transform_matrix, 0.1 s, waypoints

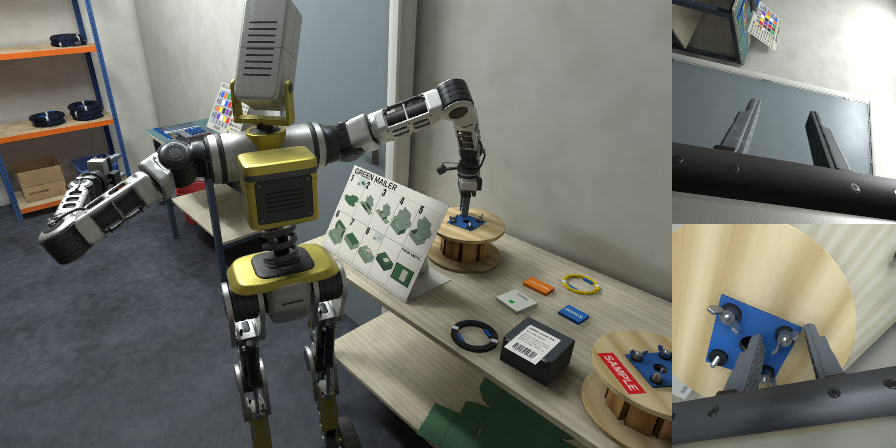R 60 -633 944, 0 0 -100, 88 -47 0, 43. L 419 394 1129, 91 -41 0, 0 0 100, 50. Base. Camera -1119 223 1620, 84 -29 -46, -34 -94 -2
right matrix: 0.474 0.881 -0.001 0.060 0.881 -0.474 0.003 -0.633 0.002 -0.002 -1.000 0.944; gripper: 0.043
left matrix: 0.406 0.002 0.914 0.419 0.914 -0.001 -0.406 0.394 0.000 1.000 -0.002 1.129; gripper: 0.050
base: 0.000 0.000 0.000

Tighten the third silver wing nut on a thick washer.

right matrix: -0.354 0.935 -0.002 0.060 0.935 0.354 0.001 -0.633 0.002 -0.001 -1.000 0.944
left matrix: 0.406 0.002 0.914 0.418 0.914 -0.001 -0.406 0.394 0.000 1.000 -0.002 1.129
